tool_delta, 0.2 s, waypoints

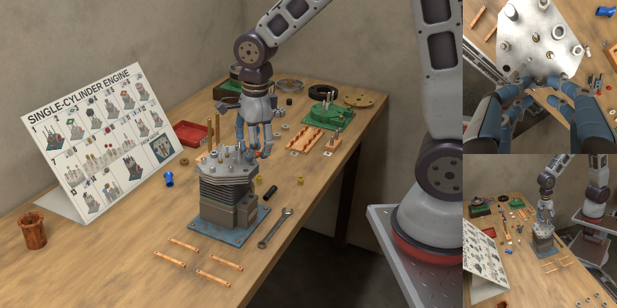R 52 574 965, 0 100 0, -33 0 94, 24, tips 18 -21 147, 18 19 147, -18 19 147, -18 -19 147. Base. Camera 761, 0 52 86, 100 0 0

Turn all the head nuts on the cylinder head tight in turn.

R501502500500500489498t500501500i500500500m500500500r500501500
